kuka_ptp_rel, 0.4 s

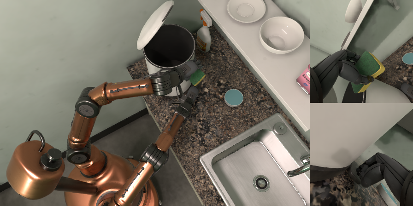R joints -25 81 -2 52 -5 -15 -10, 698 220 27, 46 34 -82, 71 41 57, 0, tips 18 37 68, 14 42 105, 5 36 62, -9 34 56. L joints -12 29 20 61 -70 59 45, 630 144 410, 34 18 -92, -91 -17 -37, 49, tips 13 -6 105, 17 -69 105, 3 -68 105, -11 -65 102. Torso joints 110. Camera 327 -276 1354, 10 37 -92, 88 -47 -10

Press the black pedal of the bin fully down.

R: PTP_REL {A1 -0.11, A2 0.07, A3 -0.13, A4 0.02, A5 0.17, A6 -0.11, A7 -0.01}
R: SET_index({index_x 0.3, index_y -1.6, index_z -0.3})
L: PTP_REL {A1 -0.03, A2 -0.12, A3 0.00, A4 0.17, A5 -0.02, A6 -0.01, A7 0.09}
L: GRIP(34.4)
